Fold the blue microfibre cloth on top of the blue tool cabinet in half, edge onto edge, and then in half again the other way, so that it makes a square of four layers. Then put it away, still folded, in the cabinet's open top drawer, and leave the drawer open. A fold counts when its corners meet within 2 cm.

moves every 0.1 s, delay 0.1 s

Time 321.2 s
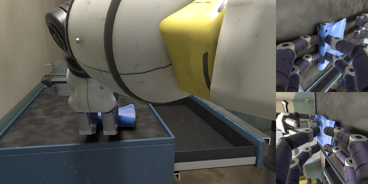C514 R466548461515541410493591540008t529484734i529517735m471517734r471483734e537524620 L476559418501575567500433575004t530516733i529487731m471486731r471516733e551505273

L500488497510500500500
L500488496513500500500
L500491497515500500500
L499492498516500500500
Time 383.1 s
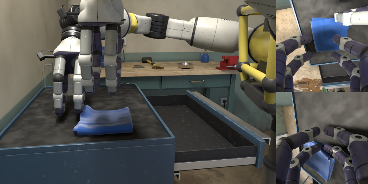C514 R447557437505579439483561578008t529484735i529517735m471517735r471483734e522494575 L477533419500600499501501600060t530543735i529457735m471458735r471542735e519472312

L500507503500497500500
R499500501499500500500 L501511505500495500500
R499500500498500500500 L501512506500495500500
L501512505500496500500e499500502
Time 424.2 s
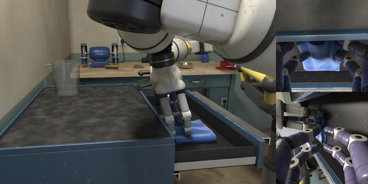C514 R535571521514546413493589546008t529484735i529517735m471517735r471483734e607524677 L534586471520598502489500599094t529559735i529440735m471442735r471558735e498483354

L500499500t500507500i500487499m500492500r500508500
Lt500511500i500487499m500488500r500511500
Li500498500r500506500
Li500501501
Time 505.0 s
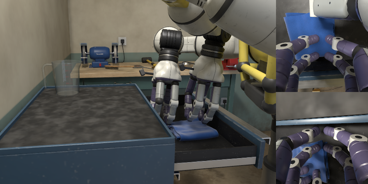C514 R524587493488593464489534593008t529484734i529517735m471517734r471483735e550522639 L559581487482598499492500600015t529520735i529480735m471480735r471520735e505459400

L502507493500500499500
L500508497
Rm500516506 L499508499
L499507500
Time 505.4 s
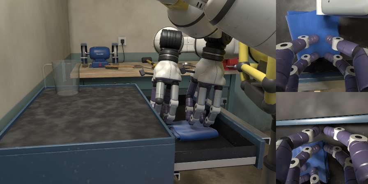C514 R524587493488593464489534593008t529484734i529517735m471517734r471483735e550522639 L559584485483599499492500600015t529520735i529480735m471480735r471520734e504461399

L500506500
L500506500
L499506500
Lr500501501
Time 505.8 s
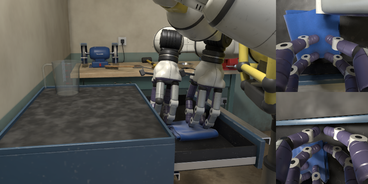C514 R524587493488593464489534593008t529484734i529517735m471517734r471483735e550522639 L559586485484599499492500600015t529520735i529480735m471480734r471519734e504462400

L500504500
hold
Rm500515506
L499503500r500502501
L499501500
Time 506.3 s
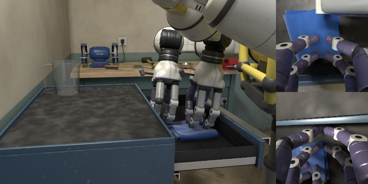C514 R524587493488593465489534593008t529484734i529517735m471517735r471483735e550522639 L559586485484599499492500600015t529520735i529480735m471480734r471519734e504462400

L500499500
L500496500e503493500
Rr500500499 L500493500r500502501
L499491500r500502501
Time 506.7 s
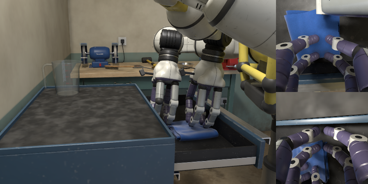C514 R524587493488593465489534593008t529484734i529517735m471517735r471483735e550522639 L559584485484599499492500600015t529520735i529480735m471480735r471520735e504460399

L499491500
L499494500r500499500
Rr500501500
Lr500499499
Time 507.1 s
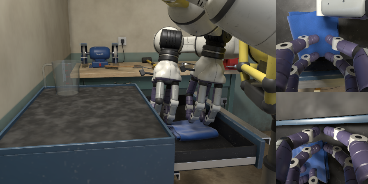C514 R524587493488593465489534593008t529484734i529517735m471517735r471483734e550522639 L559582485483599499492500600015t529520735i529480735m471480735r471520735e505459398

hold
L500500500
R499505500r500501500 L500498499
Rm500516505 L499496498500500499500
R499504500 L499495498
R500503501 L499495497
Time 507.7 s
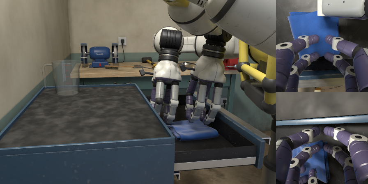C514 R524587493487593464489534593008t529484734i529517735m471517735r471483734e550522639 L559580484484599499492500600015t529520735i529480735m471480735r471520734e505458397

R500502501 L499496497
R500502501e501505500 L500497496
R500501500r500501501 L500498495
R500501500m500512504 L499498494500501499500
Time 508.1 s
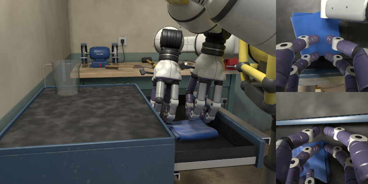C514 R524586493487593464489534593008t529484734i529517735m471520736r471484734e550523639 L559579483484599499492500600015t529520735i529480735m471480735r471520734e505457394

R500500500m500511504 L499498493
R500499500m500509503r500499500 L499498493
R500499501m500508503 L500499493
R500499501m500506502 L500499492499501500500
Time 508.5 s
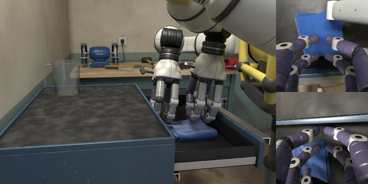C514 R524585493487592464489534593008t529484734i529517735m471523737r471484735e550522639 L559578480485599500493499600015t529520735i529480735m471480735r471520734e504458390

R499498500m500503501 L499499490
R499497500m500502500e499501498 L499499489500501499500
R500497500m500500499e499504497 L499499489500501499500
R500496499m500497499e499503498 L498500488500501499500
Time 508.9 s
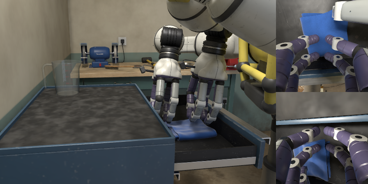C514 R524584493486592464489534593008t529484734i529517735m471525738r471484735e550523639 L558577476486599500495499600015t529520735i529480735m471480735r471520734e504458385

R500495500m500494498e500499501 L498500487499502499500
R500495500499500499500m500493498e501497501 L498501485499502499500
R500495501 L497500485500502499500
R500494502498499499500m500497499 L497499485500502498500
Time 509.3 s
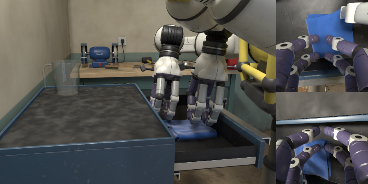C514 R524582493487592464489535593008t529484734i529517735m471519735r471483735e551522639 L557577470487599500497500600015t529520735i529480735m471480735r471520734e503460376

R500494502497498498500 L496499483499502497500
R500494503496498497500 L495500482499502497500e500505474
R501496503495498496500 L494501482499502496500e500507470
R502497503495498496500 L493500481499502495500
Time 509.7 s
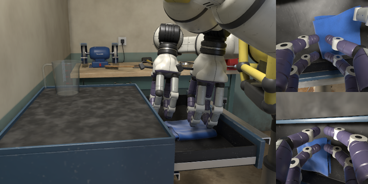C514 R524579494490591459488539591008t529484734i529517735m471517735r471483735e554524643 L556577463491600501501499600015t529520735i529480735m471480735r471520734e503462364

R505499504495497496500 L491501481499502493500
R506498503494497495500 L488501484499501491500
R509499504494498494500 L488501486499501491500
R510500504494498493500 L486500488499501491500
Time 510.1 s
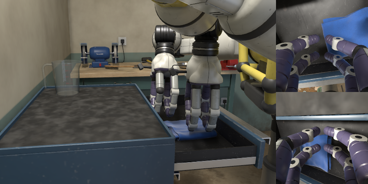C514 R527578495498588452487547587008t529484734i529517735m471517735r471483735e559528648 L552577455502600501503499600015t529520735i529480735m471480735r471520734e503471347

R510500504494497493500 L487501491499501492500
R511500504494497493500 L486502493498500493500
R510501504494498493500 L486503496498500494500
R510501504494499493500 L487503498499501495500
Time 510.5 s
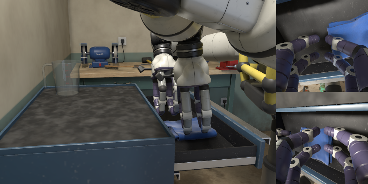C514 R532578496508583445489556582008t529484734i529517735m471517735r471483735e565533652 L547578451515599500505500600015t529520735i529480735m471480735r471520734e503479339

R509501503495499494500 L488503498500501497500e501504495
R509501503496499495500 L489503499500500498500e501502497
R509501502496499495500 L490502500499500499500
R507501502497499495500 L491503500499500499500
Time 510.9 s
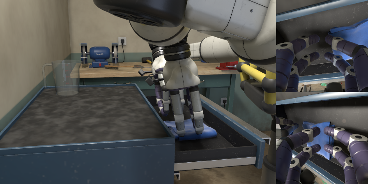C514 R536578497515578439492562578008t529484734i529517735m471517735r471483735e570536655 L542579451520598499506500600015t529520735i529480735m471480735r471520734e503482337

L494502501
hold
hold
hold
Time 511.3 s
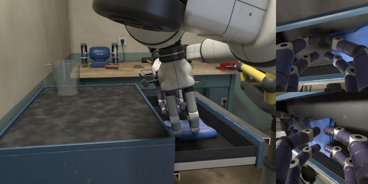C514 R538578498518576438494564577008t529484734i529517735m471517735r471483735e570537655 L540579451521598499506500600015t529520735i529480735m471480735r471520734e503482337

L500502503502500500500
L499505506503501501500
L498507507
L498508507502500500500
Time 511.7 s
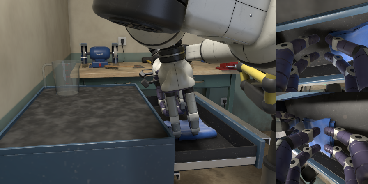C514 R538578498518576438494564577008t529484734i529517735m471517735r471483735e570537655 L540581453520598501507498600015t529520735i529480735m471480735r471520734e503484337

L499508505
L500509503
hold
L500502501
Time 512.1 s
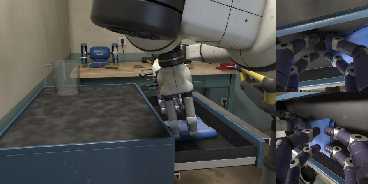C514 R538578498518576438494564577008t529484734i529517735m471517735r471483735e570537655 L540584455521598502506497600015t529520735i529480735m471480735r471520734e502486338

hold
R501500500
hold
L500502500
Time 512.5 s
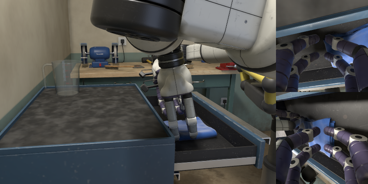C514 R538578498518576438494564577008t529484734i529517735m471517735r471483735e570537655 L540584455521598502506496600015t529520735i529480735m471480735r471520734e502486338

L500504500
L500505500
L500505500
L500504500
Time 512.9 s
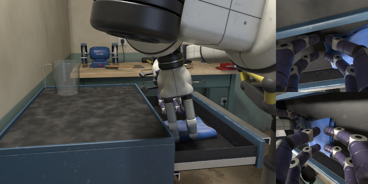C514 R538578498518576438494564577008t529484734i529517735m471517735r471483735e570537655 L540586455521598502506496600015t529520734i529480735m471480735r471520734e501487338

L500504500
L500503500
L500503500t501500500
hold
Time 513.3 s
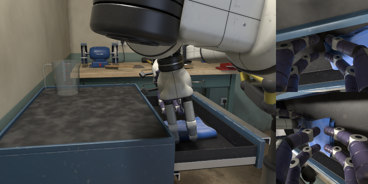C514 R538578498518576438494564577008t529484734i529517735m471517735r471483735e570537655 L540587455521598502506496600015t529520734i529480735m471480735r471520734e501488338

L500503500
hold
L500503499t500500501
Lt500501501
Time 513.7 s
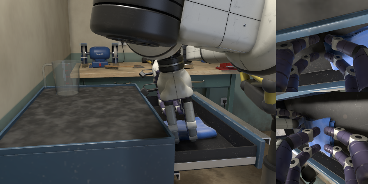C514 R538578498518576438494564577008t529484734i529517735m471517735r471483735e570537655 L540587455520598503506496600014t530520734i529480735m471480735r471520734e501488338

hold
hold
R493500496501500499500 L500502500
R487501491503499499500 L500501500
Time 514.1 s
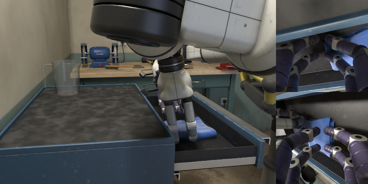C514 R538578498518576438494564577008t529484734i529517735m471517735r471483735e569537654 L540587455520598503506496600014t529520734i529480735m471480735r471520734e501488338

R484502487505499499500
R486502485505499499500
R488502485505500499500 Lt500501501
R490504486504500499500
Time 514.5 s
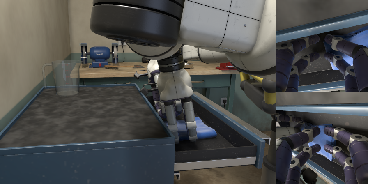C514 R532579493521579443494559580008t529484734i529517735m471517735r471483735e559535645 L540587455520598503506496600014t529520734i529480735m471480735r471520734e501488338

R493507489503500499500
R496509493502500500500
R498509496
R499508499500501500500 Lt501502501
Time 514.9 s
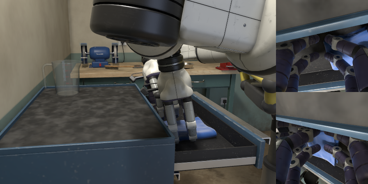C514 R529582489523581447495556583008t529484734i529517735m471517735r471483735e554536640 L540587455520598503506496600014t529520735i529480735m471480735r471520734e501488338

R499505500500501500500
hold
R500500500
hold
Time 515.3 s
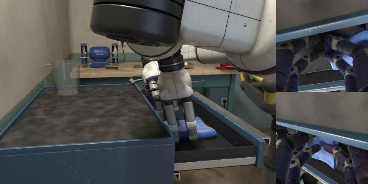C514 R529584488523581447496556583008t529484734i529517735m471517735r471483735e554536641 L540587455520598503506496600014t530520735i529480735m471480735r471520734e501488338

Lt500502500
R500501500500500499500
R501502500500500497500
R502502500501500496500 L500501500
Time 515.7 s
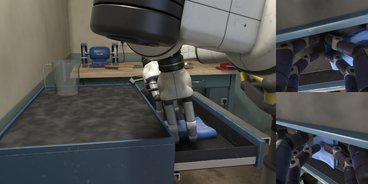C514 R529584488523581447496556583008t529484734i529517735m471517735r471483735e554537640 L540587455520598503506496600015t530520734i529480735m471480735r471520734e501488338

R503502501501500496500
R503502500501500496500
R503502500501500496500
R502501500501499497500
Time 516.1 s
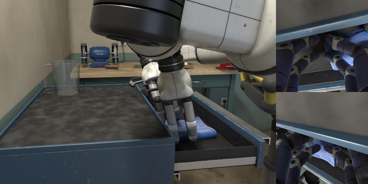C514 R531585489528580447500555584008t529484734i529517735m471517735r471483735e553538639 L540587455520598502506496600015t530520734i529480735m471480735r471520734e501488338

R502500500501499498500 Lt500501501
R502500500501500498500
R501501500
R501502501500500500500
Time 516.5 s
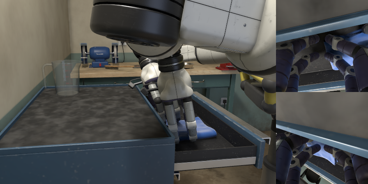C514 R532585489531580449501554584008t529484734i529517735m471517735r471483735e552537638 L540587455520598502506496600015t530520735i529480735m471480735r471520734e501488338

R501503501
R500503500
R500503500 Lt499501501
R500503500
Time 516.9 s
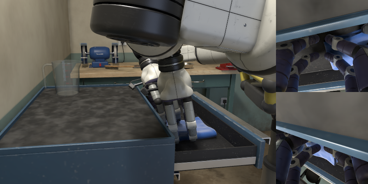C514 R532586489531580448501554584008t529484734i529517735m471517735r471483735e553538639 L540587455520598503506496600015t530520735i529480735m471480735r471520734e501488338

R500503500
R500503500e500497501
Lt501501500
hold
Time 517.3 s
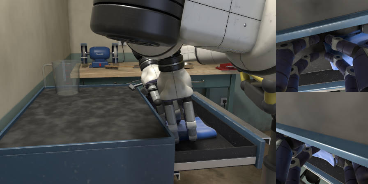C514 R532587489531580449501554584005t529484734i529515734m471516735r471483735e553537639 L540587455520598503506496600015t529520735i529480735m471480735r471520734e501488338

Ri500503501
hold
Ri500504501
hold
Ri500505502
hold
R500502499i500505502
Ri500505502
R500502500i500506502m500501500 L500502500
R500502501i500506503
R500502502i500507503
R500502503
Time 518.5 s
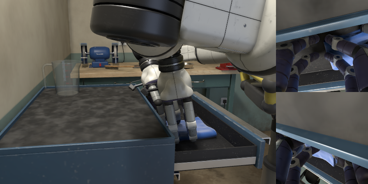C514 R532587489531580449501554584005t529484734i529514734m471516734r471483735e553537639 L540587455520598503506496600015t529520734i529480735m471480735r471520734e501488338

R500502503i500508503
R500502504m500502501
R500502504i500509503
R500502504
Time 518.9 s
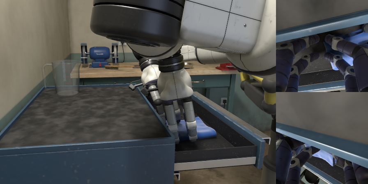C514 R532587491531580448501554584005t529484734i529514734m471516734r471483735e554538640 L540587455520598503506496600015t529520735i529480735m471480735r471520734e501488338

R500502504i500510504m500502501
R499502504m500503501
R499502503i500511504
R499502502 Lt500501501
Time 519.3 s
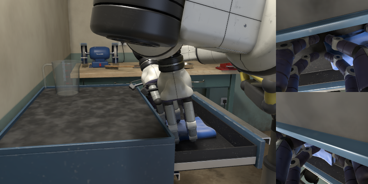C514 R532587492531580448501554584006t529484734i529515734m471517734r471483735e555538641 L540587455520598503506496600015t529520735i529480735m471480735r471520734e501488338

Ri500511504
Ri500512504
hold
Ri500512504
Ri500513504
R499500501
R499498501
R498497501
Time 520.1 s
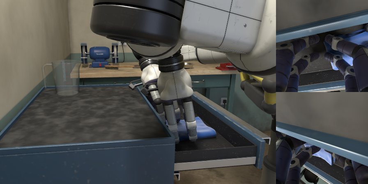C514 R532586492531580448501554584008t529484734i529518735m471517735r471483735e555537641 L540587455520598503506496600015t529520735i529480735m471480735r471520734e501488338

R498496500500500501500m500501500 Lt501501500
R497495500500500502500m500499500
R497495500499500503500i500503501
R497494500499501503500i500497499 Lt500501500
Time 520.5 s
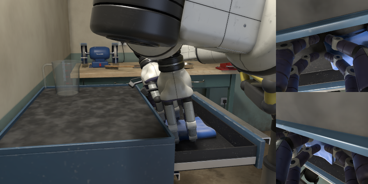C514 R531584492529581448499554584017t529484734i529527738m471518735r471483735e555536641 L540587455520598503506496600015t530520735i529480735m471480735r471520734e501488338

R498492500499501503500i500492497
R499490501499500503500i500491497
R501489502499500503500
R504489505498500502500
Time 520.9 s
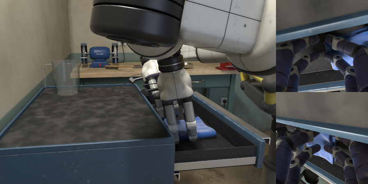C514 R530581492525581447497555583010t529484734i529519735m471517735r471483735e556534643 L540587455520598503506496600015t530521734i529480735m471480735r471520734e501488338

R506490508497500502500
R511494511495500503500
R515497513494501503500
R515500512494501503500 Lt500500501
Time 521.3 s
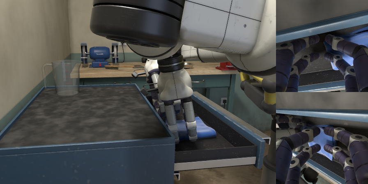C514 R533577496521579443495559580008t529484734i529518735m471517735r471483735e564535651 L540587455520598503506496600015t530521734i529480735m471480735r471520734e501488338

R512502509495500502500 L500501500499500500500
R507502505497500500500
hold
hold
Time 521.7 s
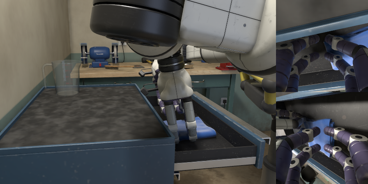C514 R537577499518576438494564577008t529484734i529518735m471517735r471483735e571537656 L540587455520598502506496600015t530520735i529480735m471480735r471520734e501488338

hold
L500499500
L500496500
L499495500t500501500
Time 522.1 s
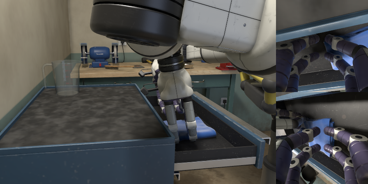C514 R537577499518576438494564577008t529484734i529518735m471517735r471483735e571537655 L540587455520598502506496600015t530520735i529480735m471480735r471520734e501488338

L499494500
L499493500
L499492500t500499500
L500490501e502491501
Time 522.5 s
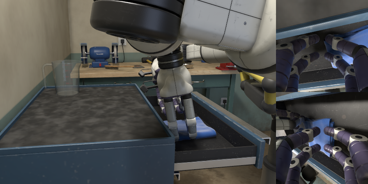C514 R537577499519576438494564577008t529484734i529518735m471517735r471483735e570537655 L539584455520598502506497600015t530521735i529480735m471480735r471520734e502486338

L500489502
L500490504498500500500
L500491505496500499500
L499495504
